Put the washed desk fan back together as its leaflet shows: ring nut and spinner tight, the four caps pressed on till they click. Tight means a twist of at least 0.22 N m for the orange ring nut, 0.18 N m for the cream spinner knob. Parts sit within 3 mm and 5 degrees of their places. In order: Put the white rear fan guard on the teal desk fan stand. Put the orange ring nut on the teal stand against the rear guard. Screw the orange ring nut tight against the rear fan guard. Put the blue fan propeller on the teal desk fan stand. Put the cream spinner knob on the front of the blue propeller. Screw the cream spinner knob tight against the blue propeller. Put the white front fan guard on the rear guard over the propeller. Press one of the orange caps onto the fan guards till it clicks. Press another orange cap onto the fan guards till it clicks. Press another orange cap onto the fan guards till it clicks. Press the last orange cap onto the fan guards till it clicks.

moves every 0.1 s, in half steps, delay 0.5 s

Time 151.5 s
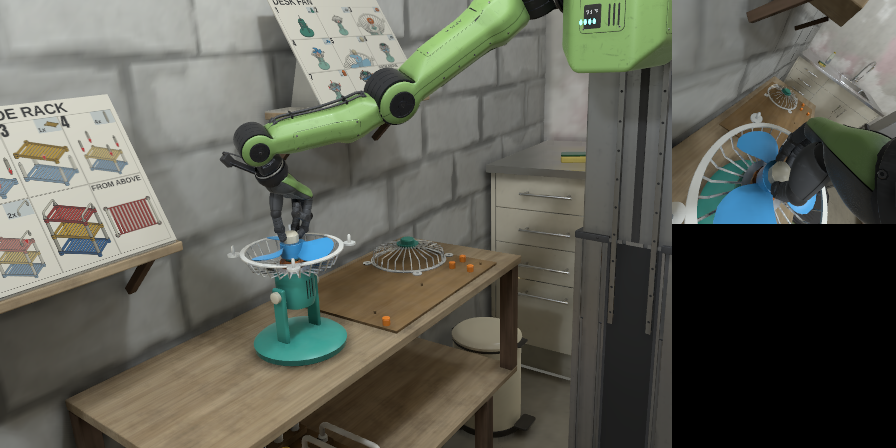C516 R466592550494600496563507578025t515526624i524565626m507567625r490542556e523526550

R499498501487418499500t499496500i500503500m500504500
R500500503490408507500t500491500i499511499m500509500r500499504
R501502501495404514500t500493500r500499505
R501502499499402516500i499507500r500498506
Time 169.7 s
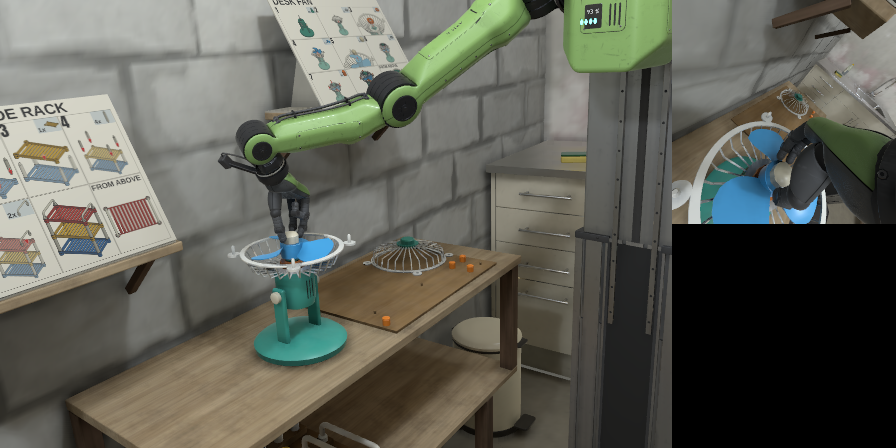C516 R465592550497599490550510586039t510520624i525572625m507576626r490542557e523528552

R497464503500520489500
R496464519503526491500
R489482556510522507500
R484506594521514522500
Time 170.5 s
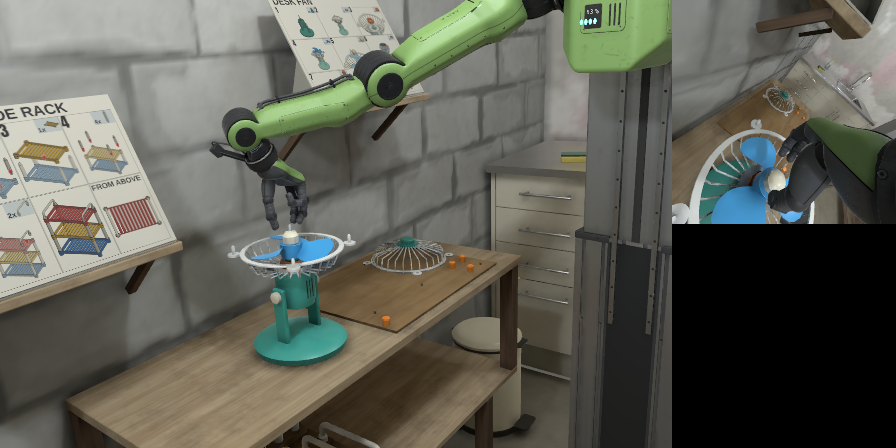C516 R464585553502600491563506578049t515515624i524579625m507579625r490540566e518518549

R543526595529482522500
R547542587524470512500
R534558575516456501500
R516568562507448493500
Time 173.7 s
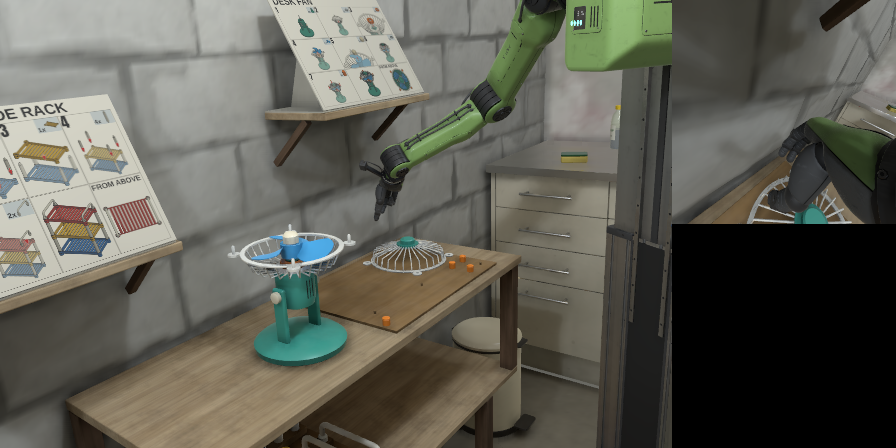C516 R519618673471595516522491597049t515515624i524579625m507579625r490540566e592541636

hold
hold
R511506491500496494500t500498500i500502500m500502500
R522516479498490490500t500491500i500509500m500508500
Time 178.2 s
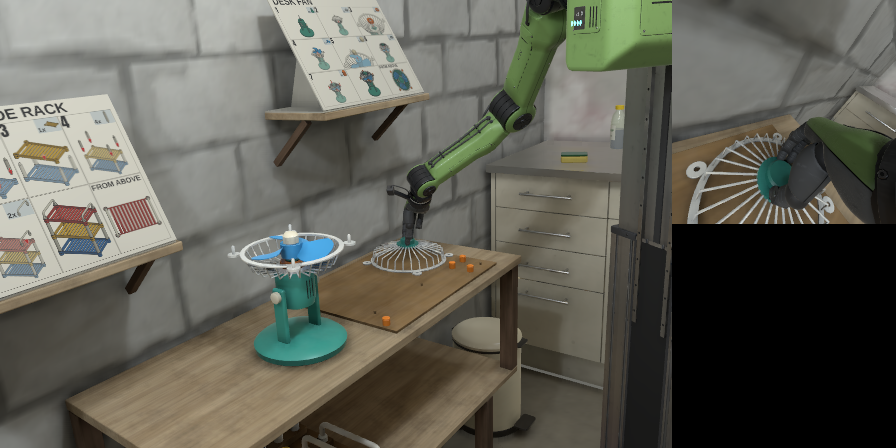C516 R538637668483599502512499599039t515520624i524570625m506578625r490540563e604547632

R501466499504498501500t502527492i498485496r500501498
R501458499506498503500
R501456499507498501500
R500466497504498501500t503526492r500501499
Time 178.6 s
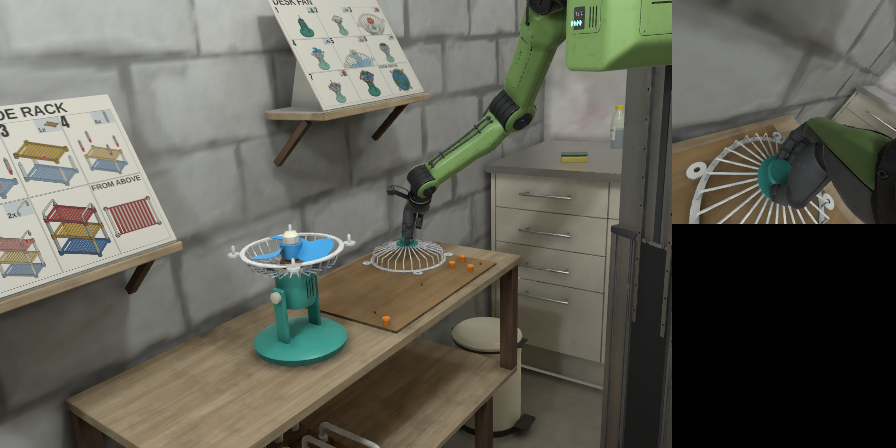C516 R538637667483598502512500599034t515522624i524571625m506571624r490540559e604547632

hold
R499496499500500500500
hold
hold
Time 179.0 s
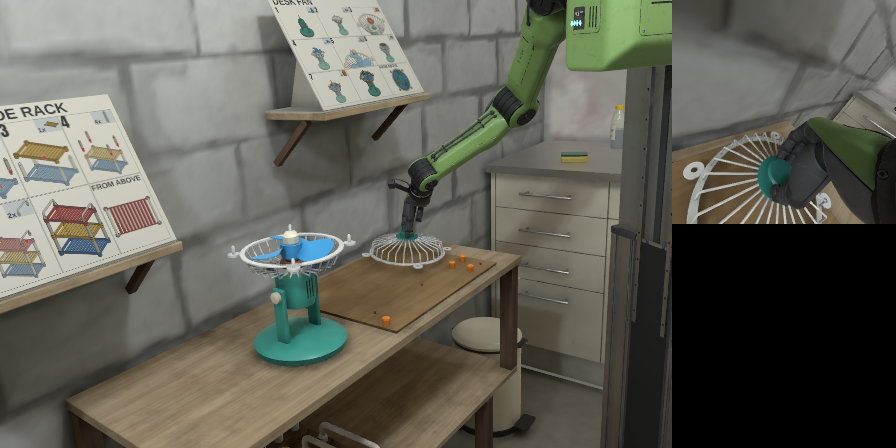C516 R538630667482598505510496599034t514522624i524571625m506571625r490542557e607544636

Rt504526492 B498500505
B492500519
R500498497 B486500535
R500498497 B483499543
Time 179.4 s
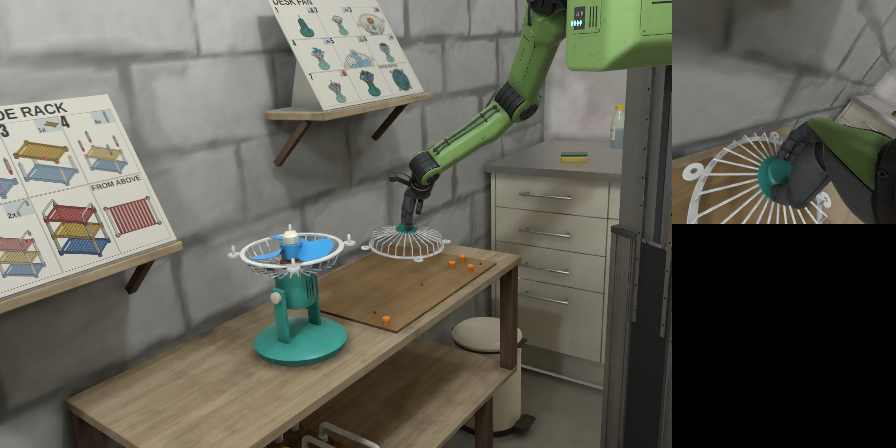C516 R538626667481598508510494599034t514522624i524571625m506572625r490543556e608542638

B484499538
B490500522
hold
R499502501
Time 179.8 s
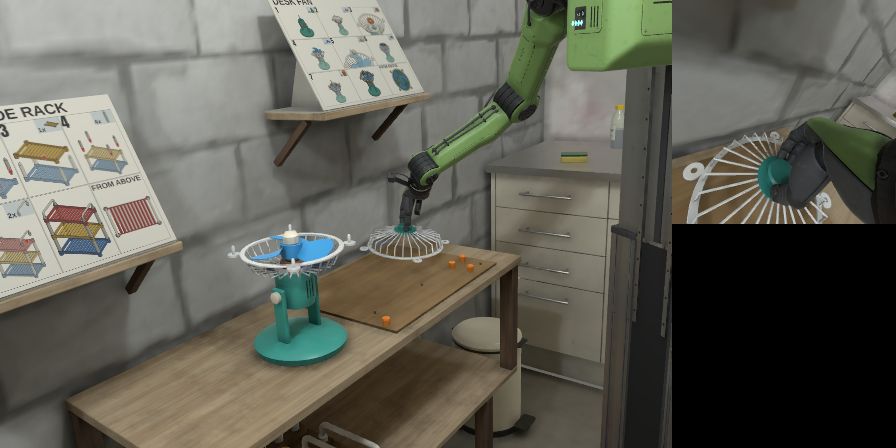C516 R536626665481598507507494600034t514522624i524571625m506572625r490543556e607542638

hold
R501498499
Rt505526492i497484496m500489496
hold
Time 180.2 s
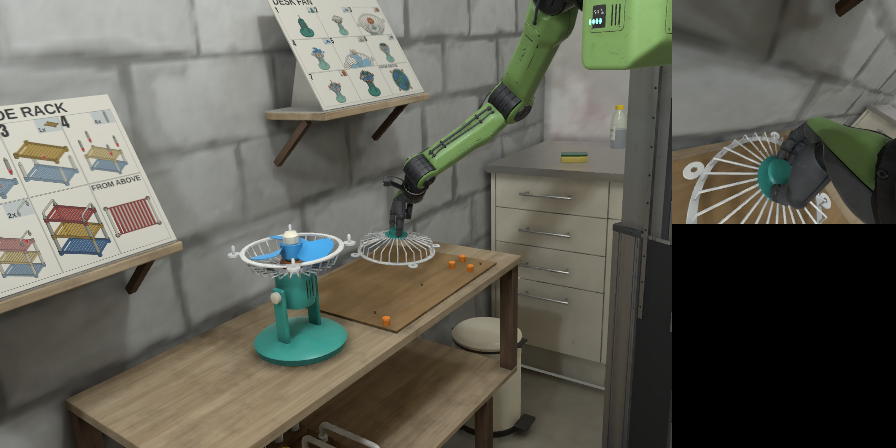C516 R530626655480598505497494600034t515522624i524571625m506571625r490543556e603542636

hold
R497498494500498500500
R490486472499488499500
R484470444496476499500
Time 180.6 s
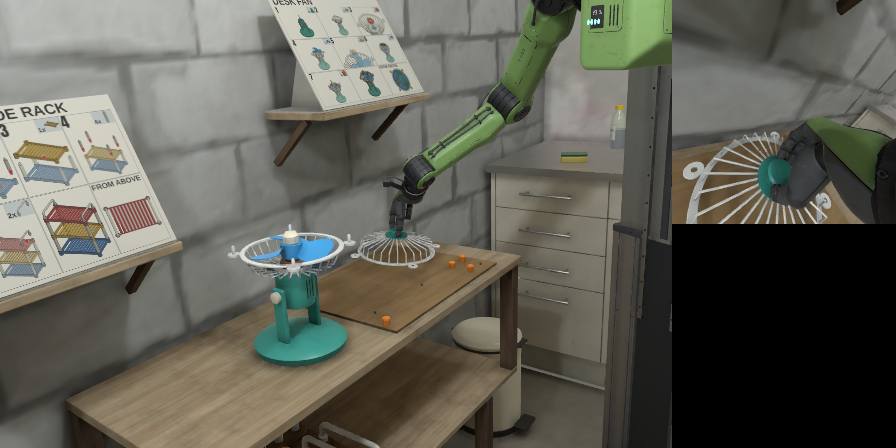C516 R530626656480598505497494600034t515522624i524571625m506571625r490543556e604542636

R477456419496464499500t502526492
R475448403496456499500
R475442398496454499500
R476440396496454502500
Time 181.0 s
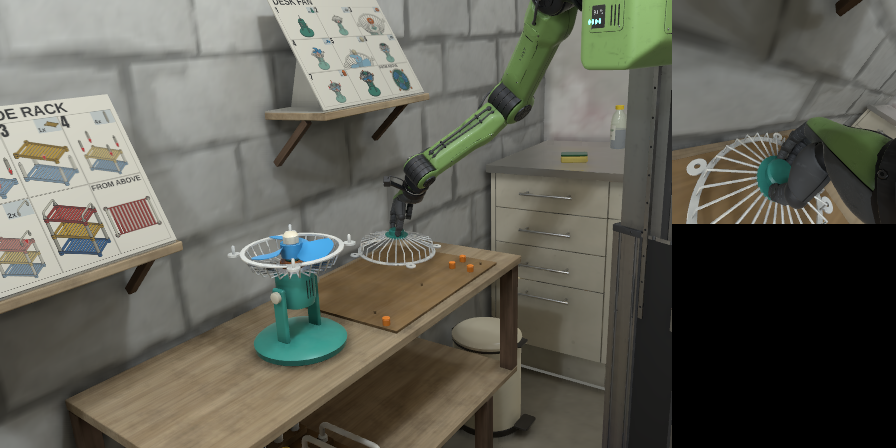C516 R530626655480598505496494600034t517522624i524572625m506571624r490543556e604542636

R478438398497454503500
R481436400499454504500t501526493m500490497
R481430403500456506500
R479424405500456508500
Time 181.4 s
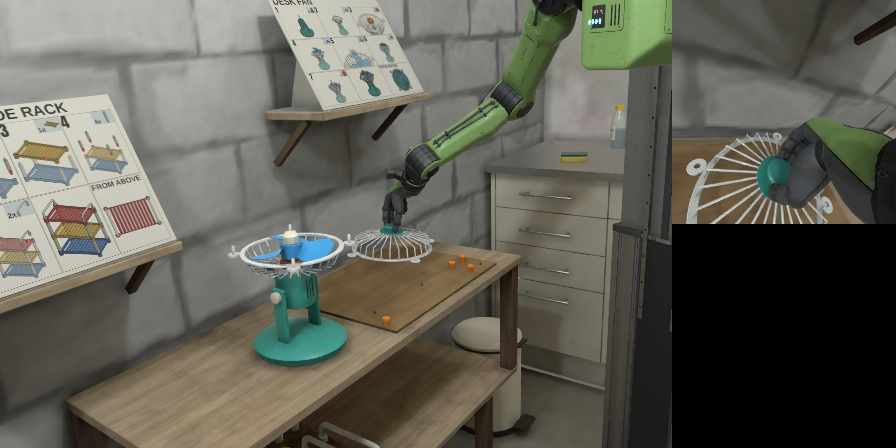C516 R526619642481598499477497597034t517522624i524572625m506571624r490543556e606540638

R478418406500458511500
R474416408501462514500
R458420407499466516500
R443430406501470514500
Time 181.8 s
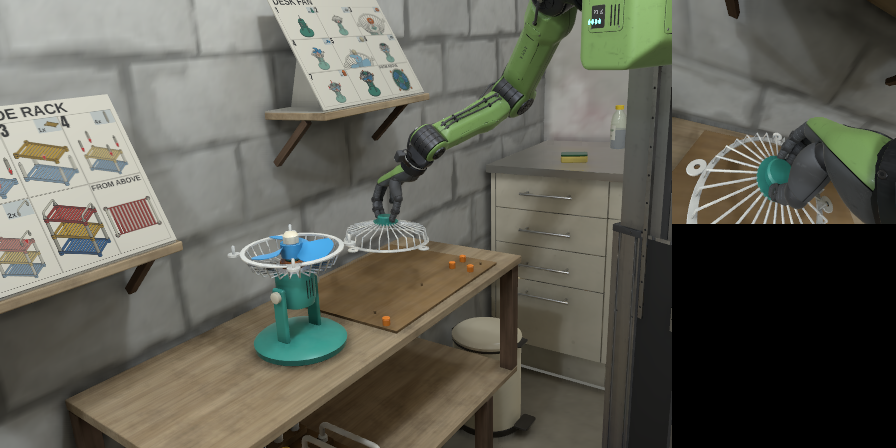C516 R521604618482598490442498581034t516522624i524572625m506571624r490543556e606538640

R421450405502476510500
R406470407503478503500
R396482406506478497500
R393484409508478491500
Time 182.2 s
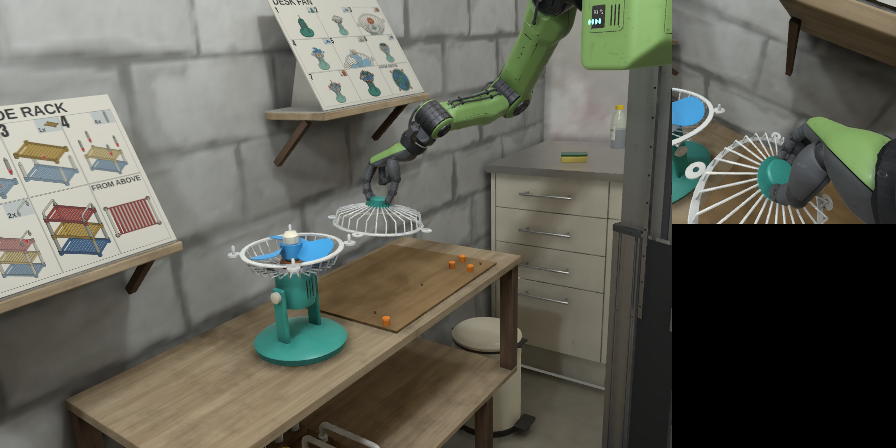C516 R515586598478596485421491560034t515522624i523571625m506571624r490543556e603539639

R395482411509478487500
R398480413509476484500
R405482417509476484500
R419490428508478486500
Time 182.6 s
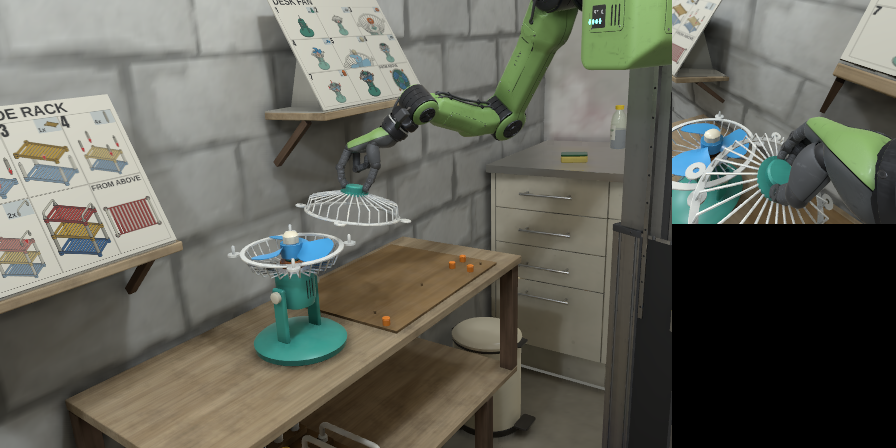C516 R500575579475595482411485544034t515522624i523571625m506571624r490543556e592551619

R452518455504486490500
R481542482500494497500
R499538501
hold
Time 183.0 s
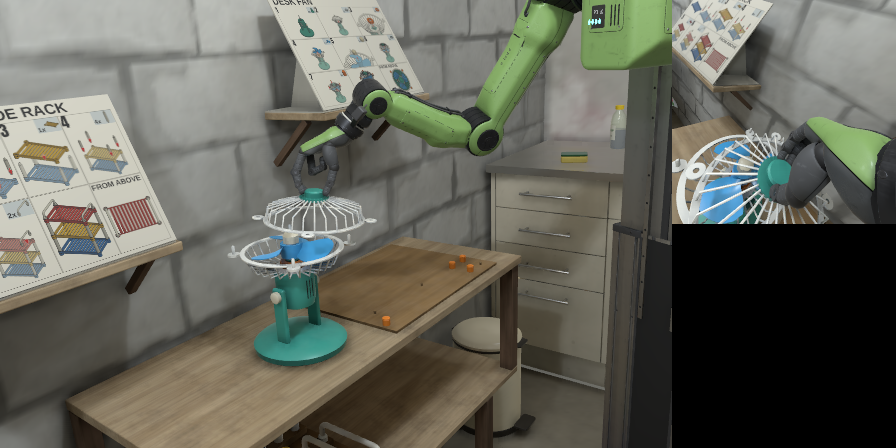C516 R477572559487598485404492527034t515522624i523571625m506571624r490543556e571552591

hold
hold
R501504499501498501500
R504508498501496501500
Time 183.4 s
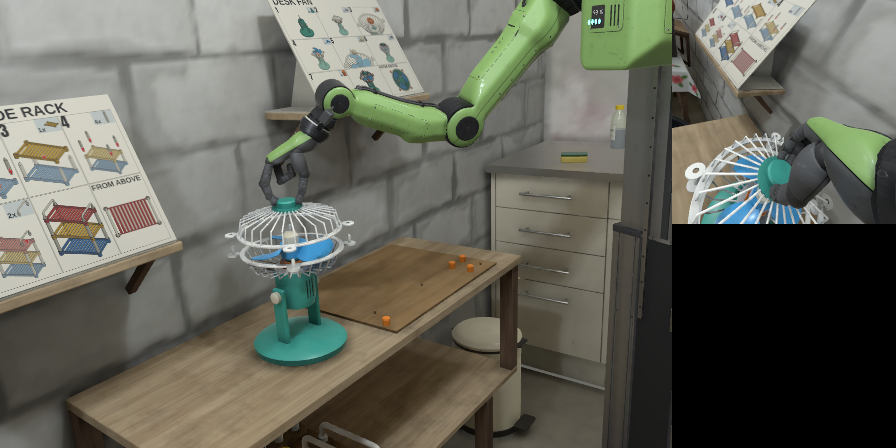C516 R466573549496599487401499516034t515522624i523571625m506571624r490543556e560545578

R503508500
R503508500
R500510500
R500512500
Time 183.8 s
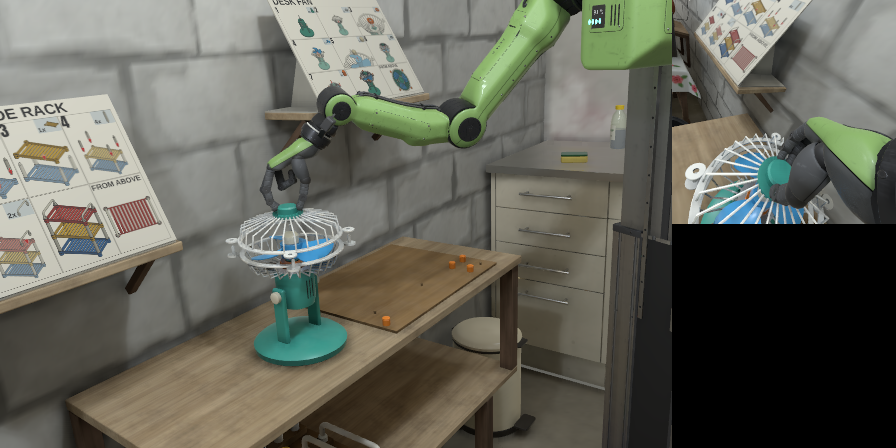C516 R466577549496599487401498516034t515522624i523571625m506571624r490543556e560546578

R500508500
hold
hold
hold
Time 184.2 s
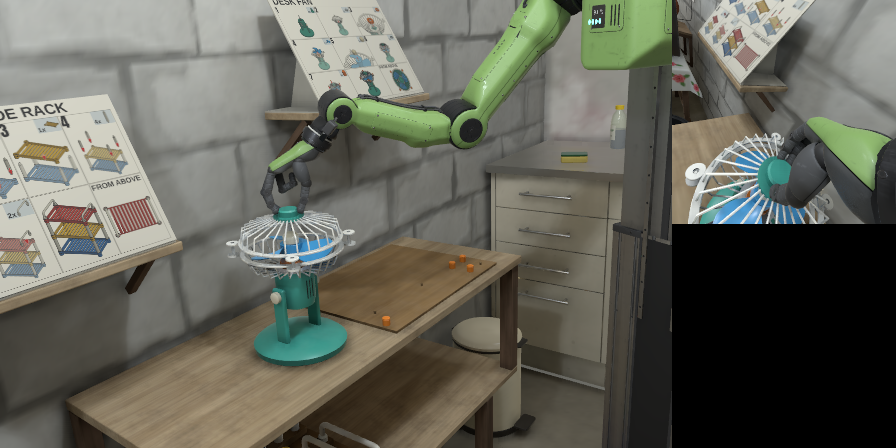C516 R467578549495599487401497514034t515522624i523571625m506571624r490543556e561546578

hold
R501506499
R500514500
R500516500
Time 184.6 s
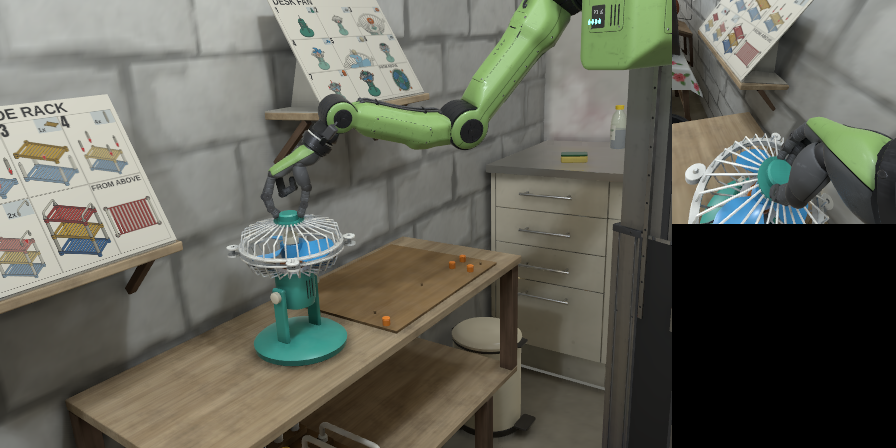C516 R467580549495599487401497514034t515522624i523571625m506571624r490543556e561546578

R500512500499500501500
R501508499
hold
hold
Rt502514497i499492498m500494498
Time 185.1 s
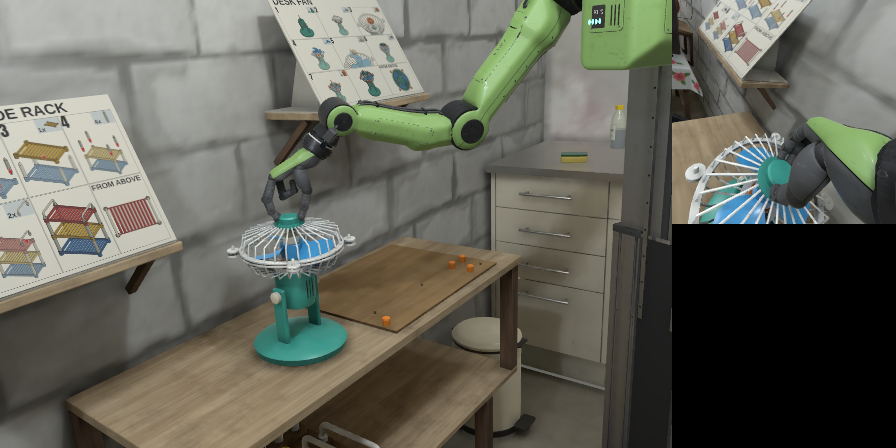C516 R467582549495599487401497514034t515522624i523571625m506571624r490543556e562547578

Rt501500500i500499500m500499500
Rt500498500i500502500m500501500
R501502496t500497500i500503500m500503500
Rt500497500i500504500m500504500
Rt501492500i500507500m500508500r500499502
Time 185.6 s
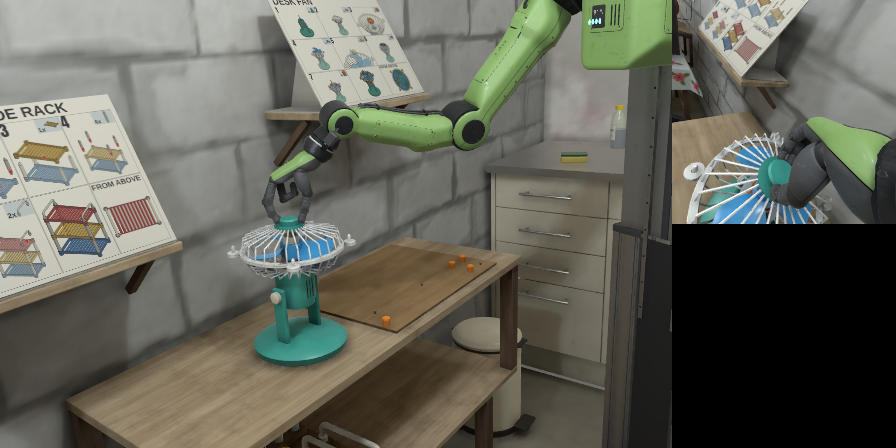C516 R467583549495599486401497514035t514522624i523572625m506572624r490543556e562547578

R500502503t501488500i500508500m500511500r500499505
Rt501489500m500507500r500499505
Rt500496500r500499506
Rt500501500r500499505
R500486500i500501500r500499505
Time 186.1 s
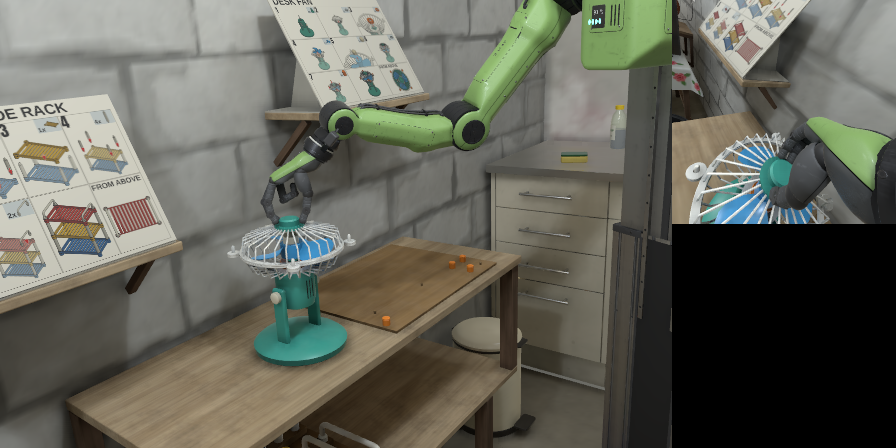C516 R467583549495599486401497514040t514519624i524575625m506575625r490543556e562547578

R500464500500502500500
R509462519503502503500
R526484554507504510500
R546514586512504514500
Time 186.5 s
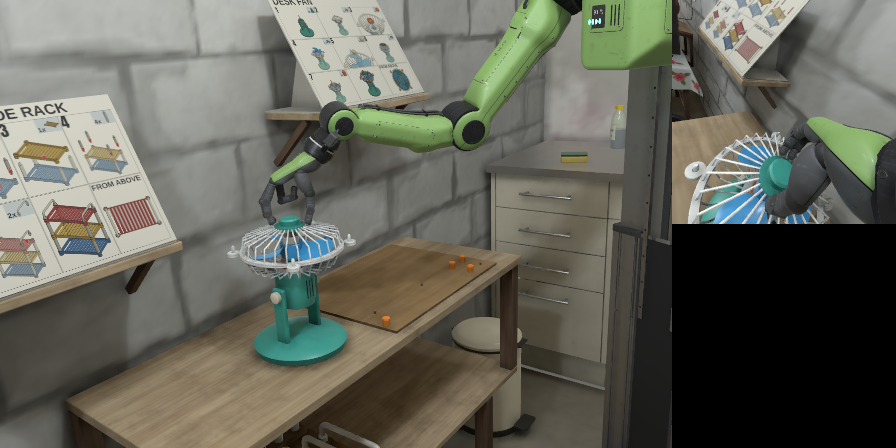C516 R467584549495599486401497514060t515508624i524582625m506584625r490541562e562547578

R559536607513502515500
R566550611513500515500
R569556608513500512500
R573560601512498508500
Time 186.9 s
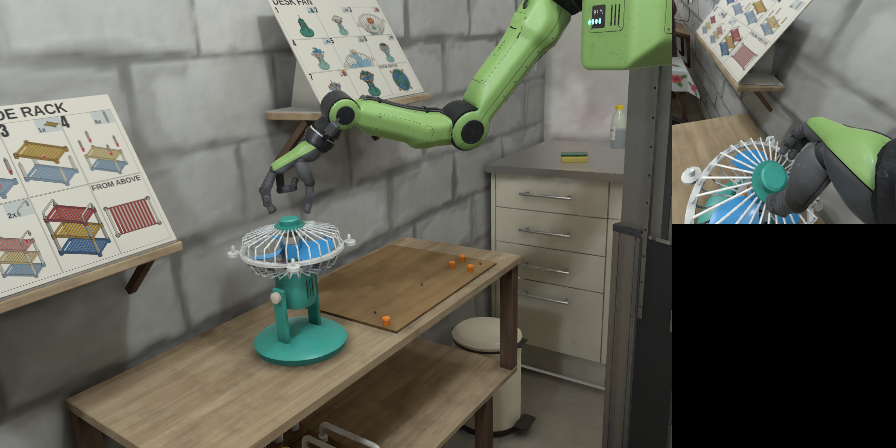C516 R467578550494599487401496515058t515510624i524583625m506584625r490540566e562547580

R576566595510494504500
R580572590510492501500
R581576586507490498500
R584576583504490496500
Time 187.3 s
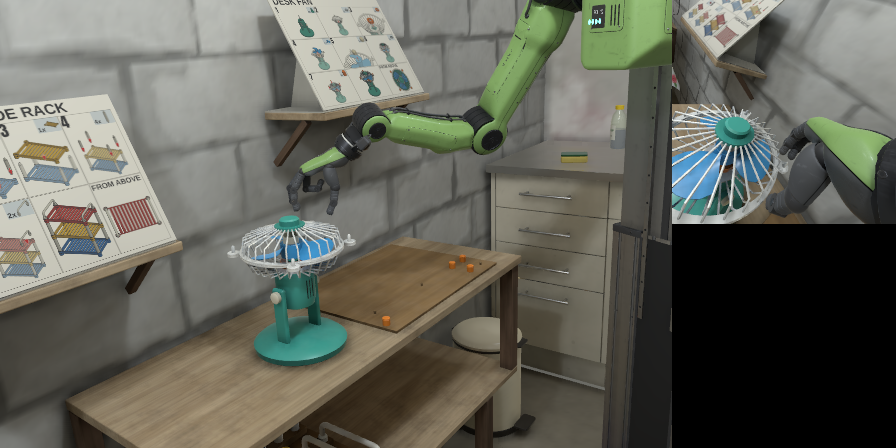C516 R480586574482598497403482516058t515510624i524583625m506584625r490540566e577553600

R586574580504490493500
R589570580503488491500
R592568580500486492500
R596564581498486490500
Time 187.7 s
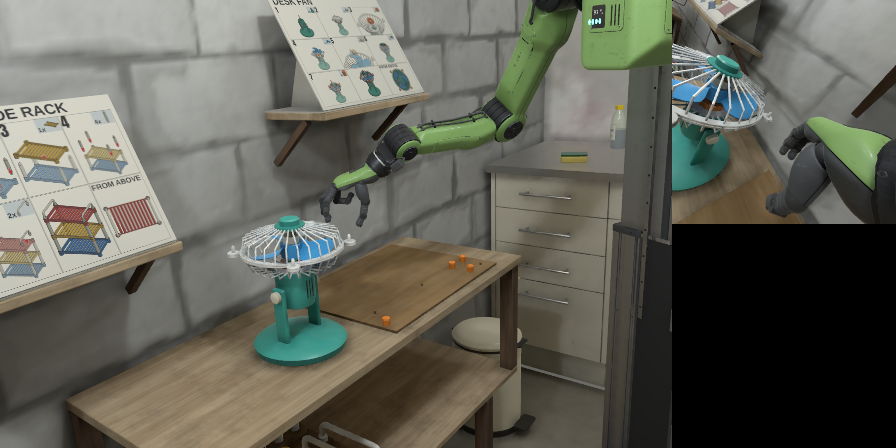C516 R496600595479598504403479510058t515510624i524583625m506584625r490540566e595551622

R599558581500488489500
R603552580498488487500
R606546580498486487500
R608540578497486489500
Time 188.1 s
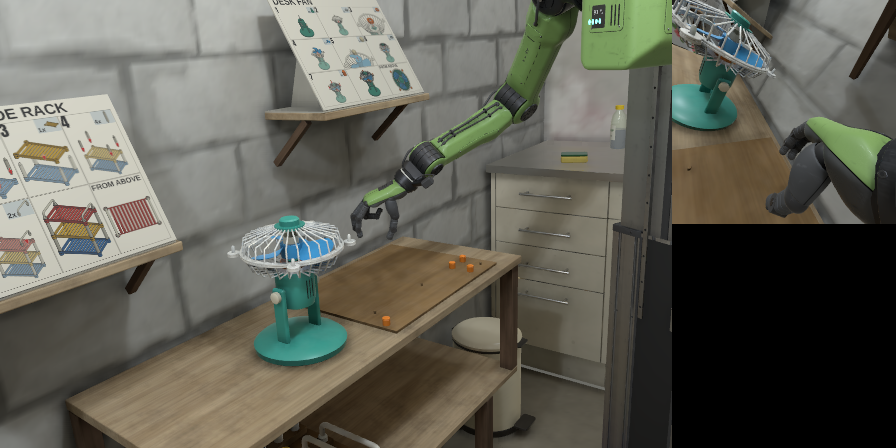C516 R515616612484599504401484501058t515510624i524583625m506584625r490540566e607542636

R610536578497488489500
R613530578497488489500
R615522576498488490500
R604516567500490492500
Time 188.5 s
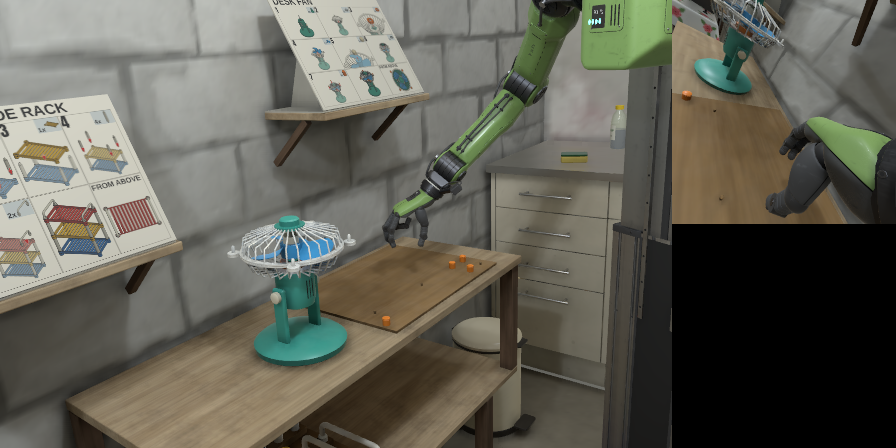C516 R534627627490600502401491492058t515510624i524583625m506584625r490540566e615533645

R584510551500494494500
R553504531498496496500
R525500515
hold
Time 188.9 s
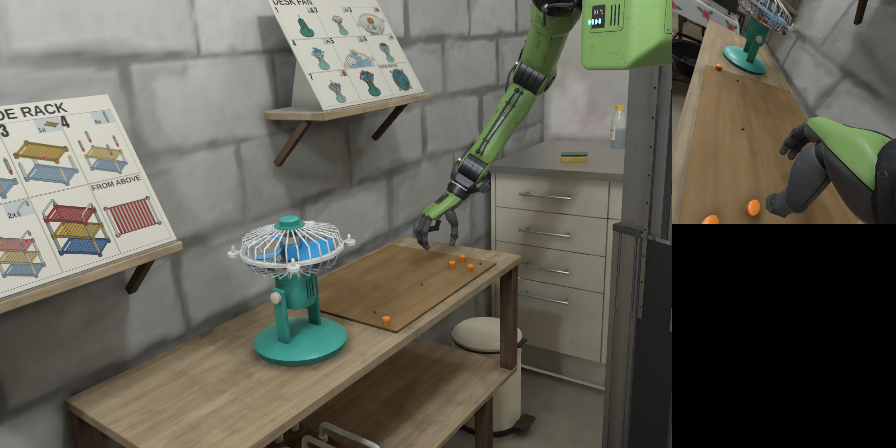C516 R557635644498600499401498483058t515510624i524583625m506584625r490540566e622527649

hold
R499500499
R500510500501504501500t500509500i500491500m500492500
R499526501503512503500t500512500i500488500m500488500
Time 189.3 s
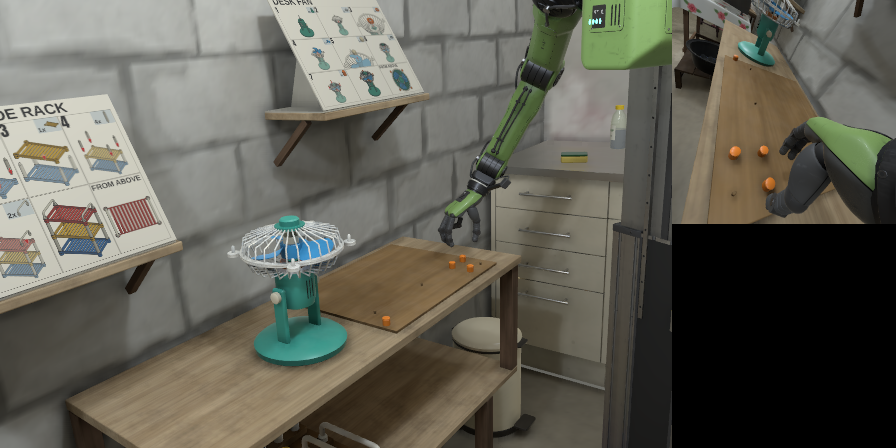C516 R575637655503600498403502478058t515510624i524583625m506584625r490540566e627525650

R499538501503516503500m500489500
R500544500503516503500t501510499i500496500m500496500r500500499
R500542500503514503500t500500501i500499500m500498500r499500500
R499534499503510503500t500506499i500496499m500496499r500500499
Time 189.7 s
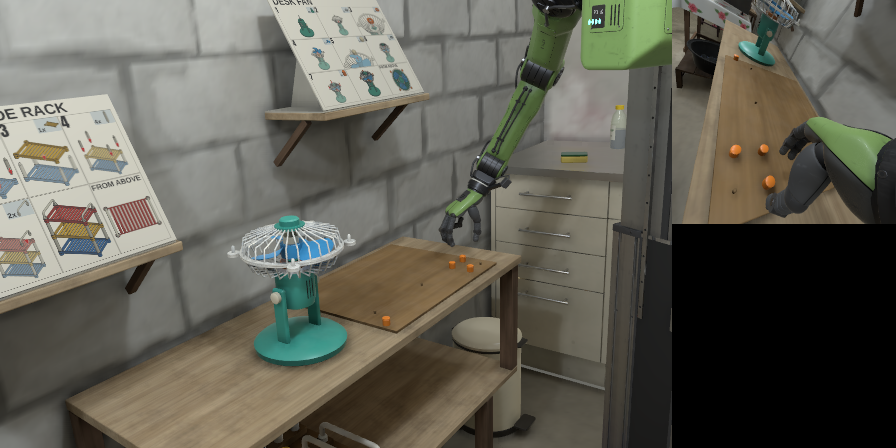C516 R576637656503600498403502477058t515510624i524583625m506584625r490540566e627524650

R499522499501506501500t501518495i499488498m500489497r500500497
R500510500t500499500i500500501m500500501r500500501
Ri500504501r500500501
Rt499488503r500500502
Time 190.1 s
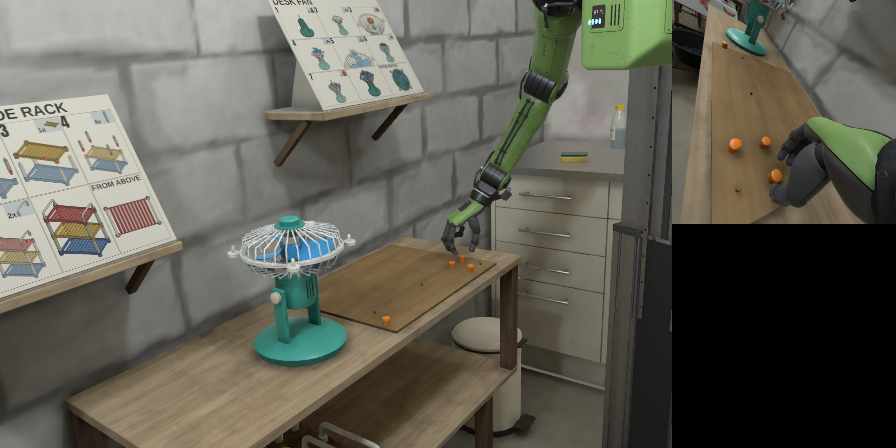C516 R576644656501600499401501487035t515522624i524572625m506573625r490540566e628532644

hold
Rt500508500i500490500m500491500
Rt500514500i500488500m500488500
Ri500488500m500487500
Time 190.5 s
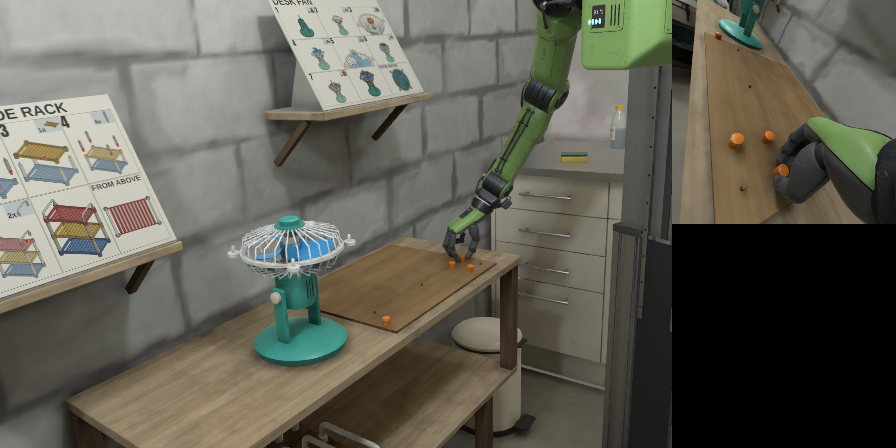C516 R576649656500600500400500492022t516530623i523567625m506568624r490540565e627538640

Rt500505499i500498499m500498499
Rt501508497i499497499m500497498r500500498
Rt501514495i499495498m500495497r500500497
Ri499494498m500493497
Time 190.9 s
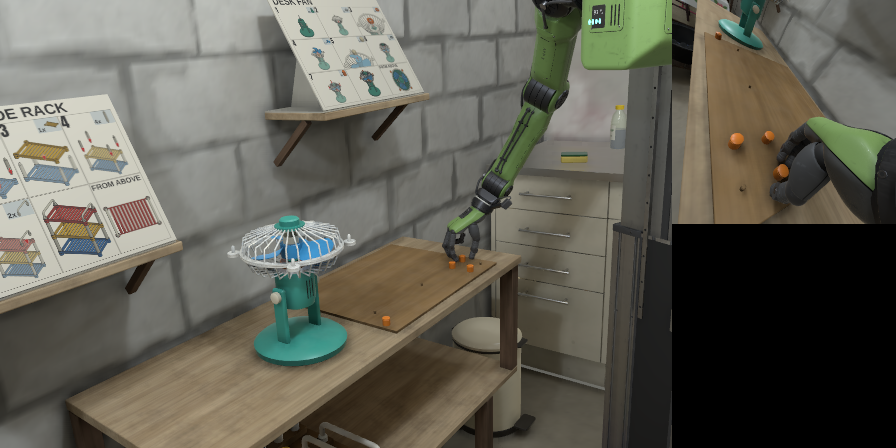C516 R576649656500600500400500492031t515523625i523569626m506570626r490540566e627538640

Ri499493497r500500497
Rt501509497i499494498r500500497
Rt501507498i500496499m500495498
R501492499500498500500r500500497
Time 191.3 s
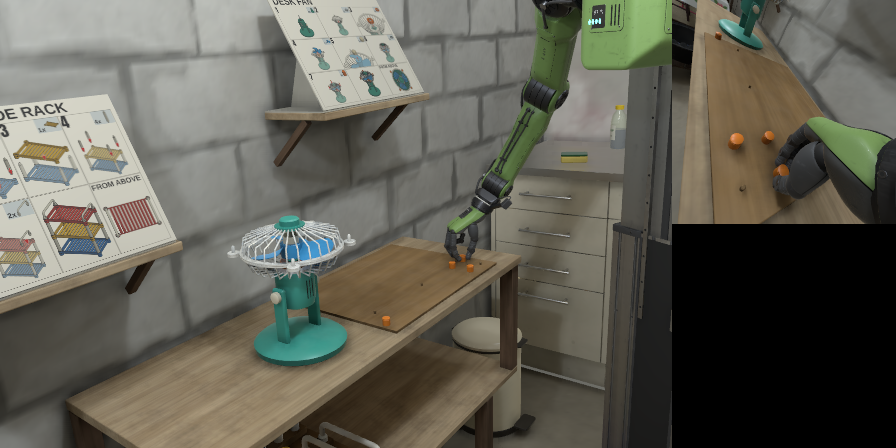C516 R576649656500600500400500492011t515534624i523561625m506561625r490540565e627538640

R501480499499494499500t501508498
R499460501500488497500r500501497
R499442501498480496500
R500446500496482496500
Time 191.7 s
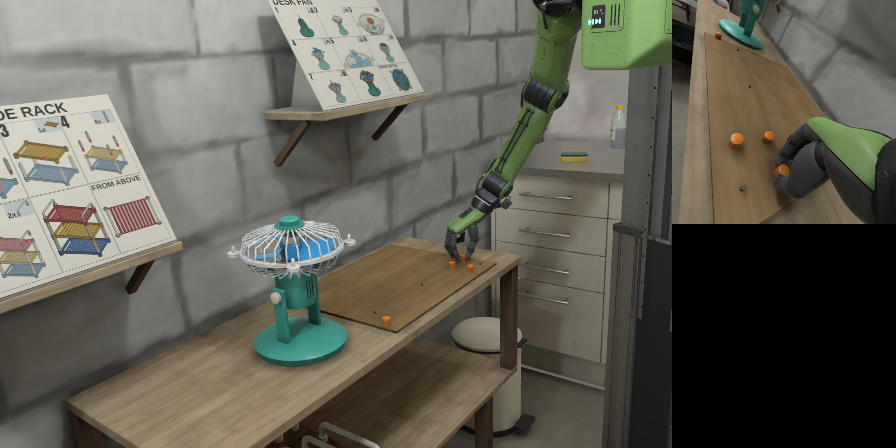C516 R576649656500600500400500492010t515535624i523559625m506561625r490540561e627538640

R501472499497490497500t501509497r500501499
Ri499497499r500501499
Rr500501499
Rt501508498r500501499
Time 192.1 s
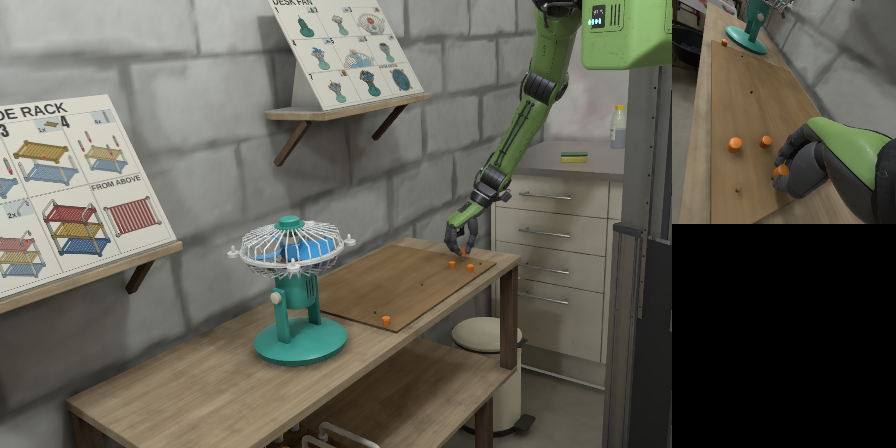C516 R576643656501600500401502485010t515534624i524559625m507561625r490541558e628533644

R489502482500498503500
R470508453499494507500
R452510423500490511500
R440510398502486515500
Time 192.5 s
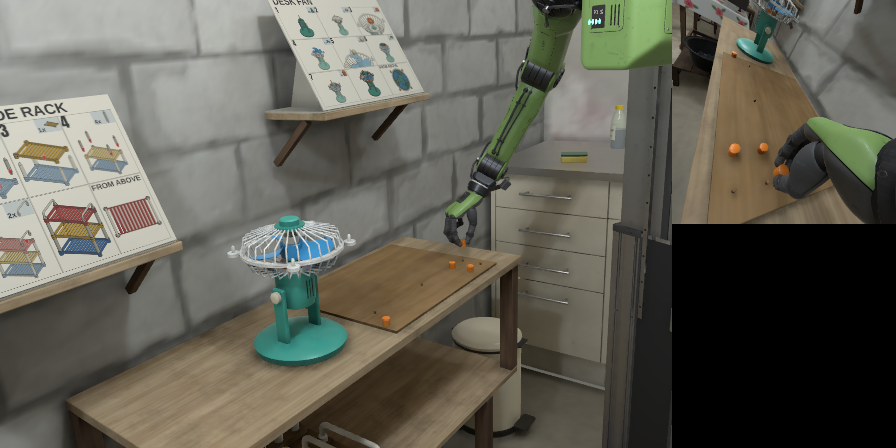C516 R576638656503600499402503479010t515535624i524559625m507561625r490542557e627525649

R433508384502486518500
R433506381502486518500
R433500381505488518500
R435496379505488518500
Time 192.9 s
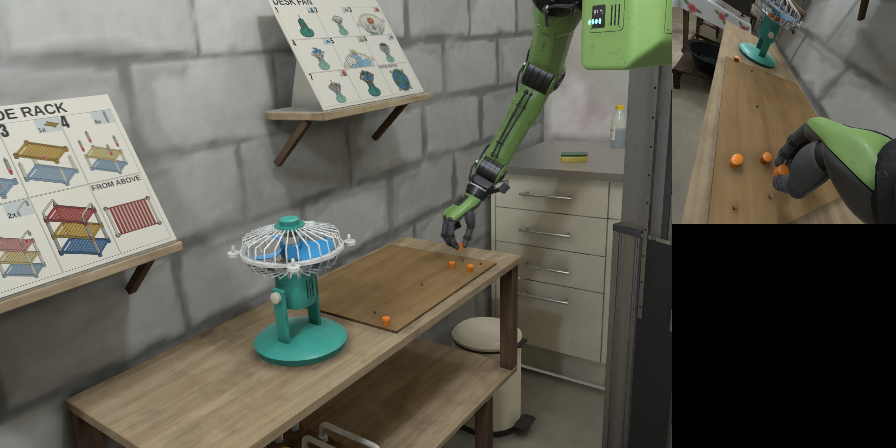C516 R572639650499600499403499476010t515535624i524559625m507561625r490543556e628527648

R436492378503488517500
R437490379505490515500
R439486381506490514500
R440480379506490514500
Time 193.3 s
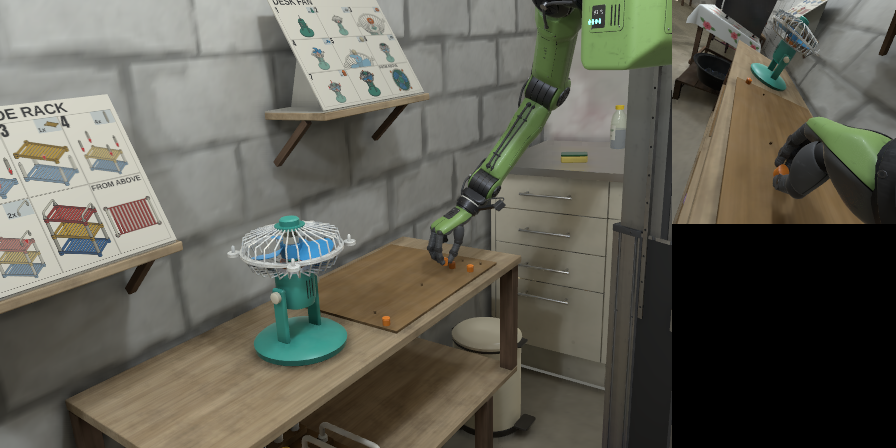C516 R557641626487599500407488466010t516535624i524559625m507561625r490543556e628536641

R440476379506492511500
R442474378506492508500
R443470379507492507500
R443464379506490505500
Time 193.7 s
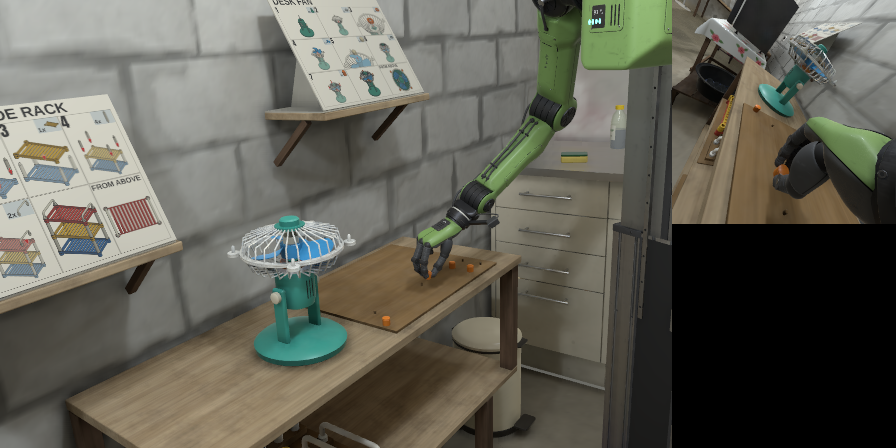C516 R544640603476597502411479459010t516535624i524559625m507561625r490543556e627548628

R445458380506490503500
R446454382504490498500
R446450385503490497500t501510497i499496499
R445444386501490496500
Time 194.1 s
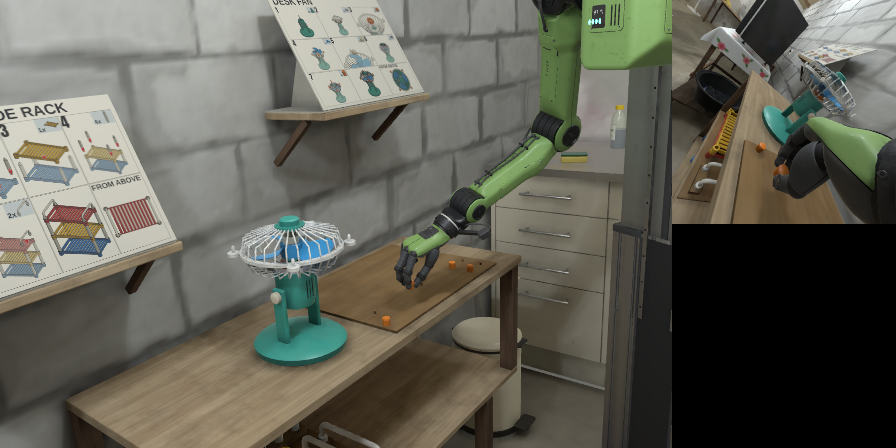C516 R529634574467594506416474451010t516535624i524559625m507561625r490543556e624558612

R442438392498492493500m499494498
R437430398497494489500
R429424409495498487500t500508497m499495498
R418418421492504485500t500509497m500495498
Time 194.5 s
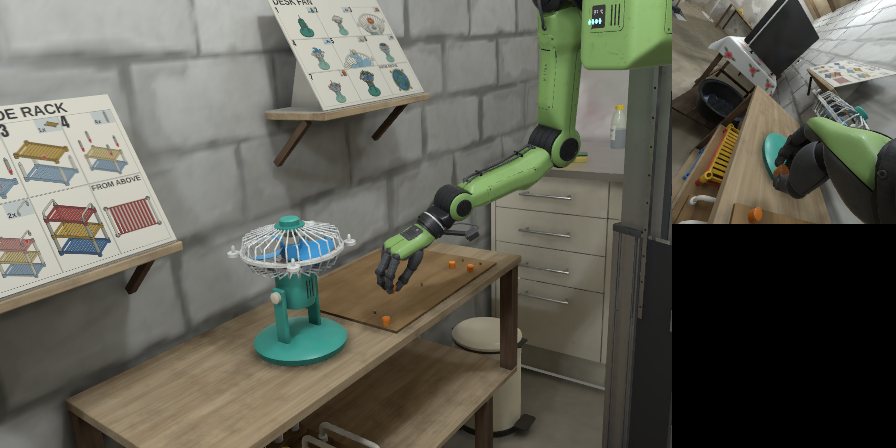C516 R517625550466594507420476445010t516535624i524559625m507561625r490543556e616564593

R410416438491510481500
R402412456491518478500
R399420480491524478500t501511497i499495498m500494498
R397432505494532478500t501512496i499494498m500493497
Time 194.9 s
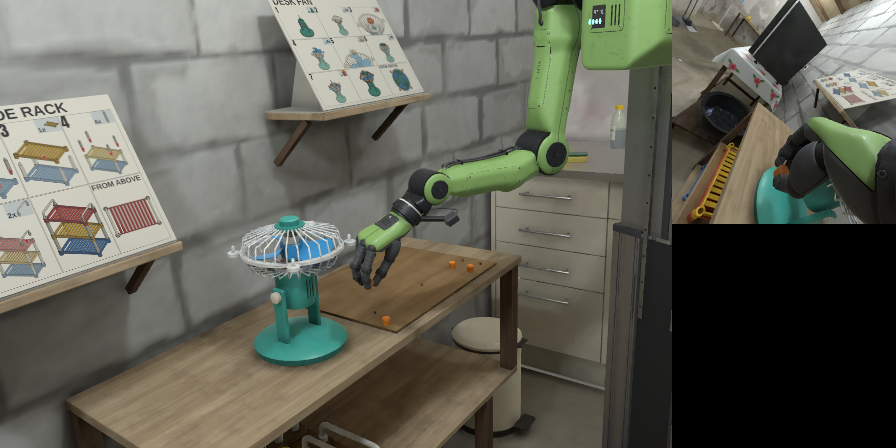C516 R504611527471596505422480441010t516535624i524559625m506560625r490543556e603564574

R414462522494530480500
R447498522497520489500i499495498
R478520515500510494500
R493514507
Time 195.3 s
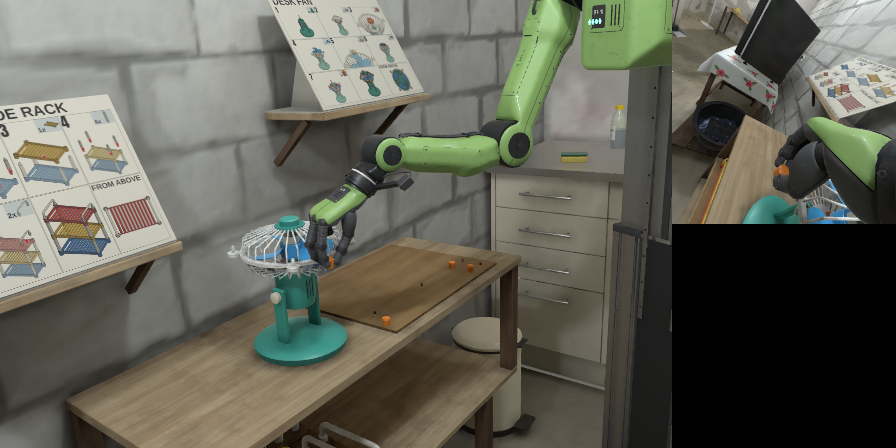C516 R485594515486599501414488450010t515535624i524559625m506560625r490543556e580556562

hold
hold
hold
R501502501
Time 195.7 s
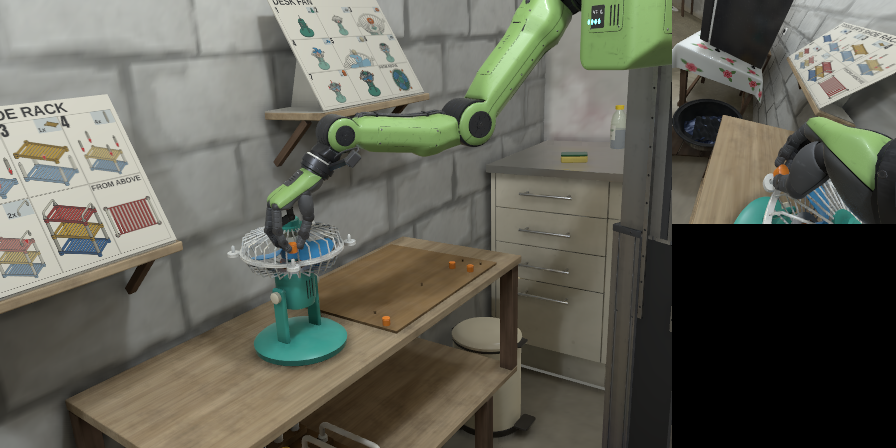C516 R470589519498600499406498466009t515535624i524559625m507560625r490543556e561543559

R503504500
R503506500
R501508499
R500510500
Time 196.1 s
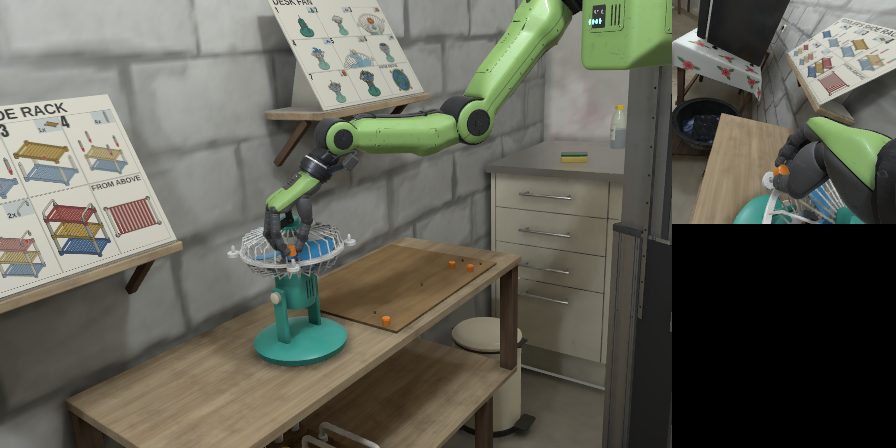C516 R470590519498600499406498467009t515535624i523559625m507560625r490543556e560542559

R500510500
hold
hold
hold
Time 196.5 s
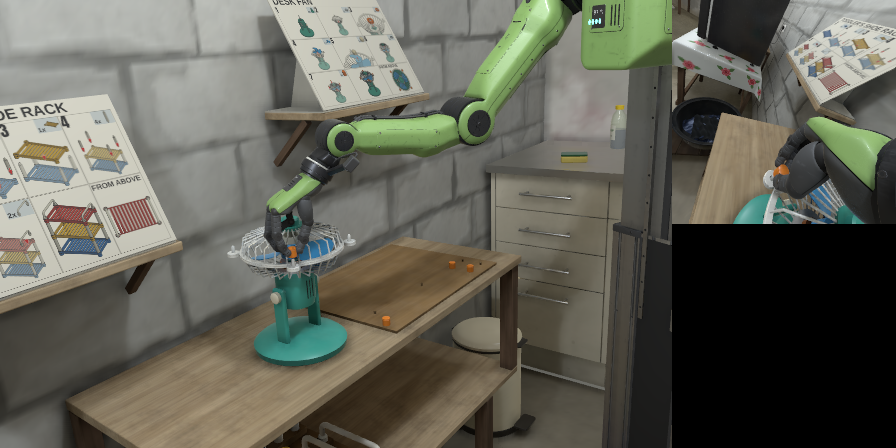C516 R470591519498600499406498467009t515535624i523559625m507560625r490543556e560542559

R500506500t501515495i499493498m499491496
R500512500t502526489i498488495m499486493r500500501
R499514499t503531485i498485494m499484492
R500512500t503531485i497485494m499484492
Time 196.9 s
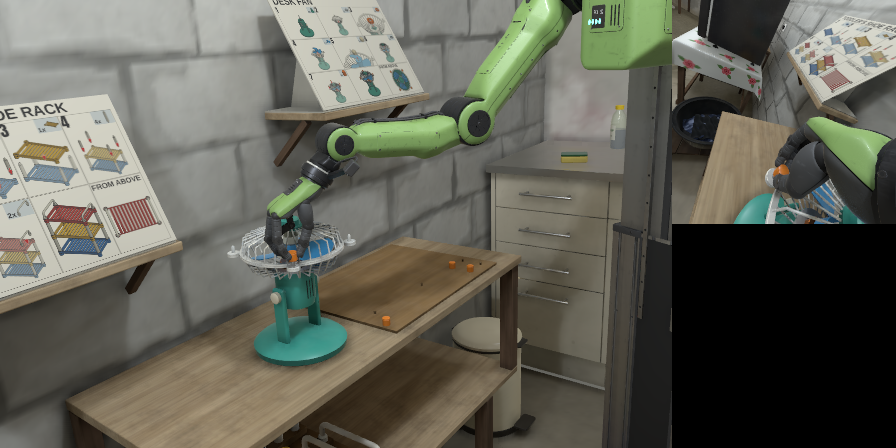C516 R470592519498600499406498467009t515535624i523559625m507560625r490543556e560542559

R500512500r500500499
R500512500m499483492
R499514501t505529486m500484492
R499516501t505528487i498487494
Rt505527488i498487495m500485493
